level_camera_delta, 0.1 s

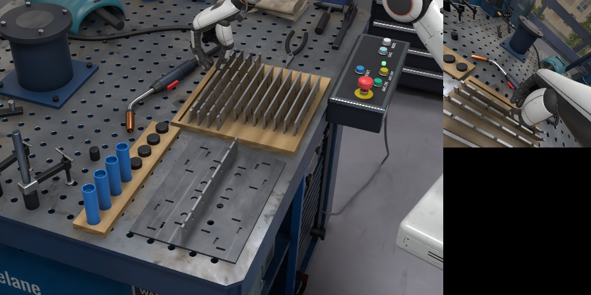R -21 1028 1614, 4 100 -3, -93 5 37, 10, tips 21 51 176, 33 82 178, 9 82 178, -14 57 94, -30 55 84. Base. Camera 1129, 0 63 77, 100 0 0

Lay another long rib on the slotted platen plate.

R499506502501501500499t500501500i500500500m500500500r500500499l500501499 B500500500
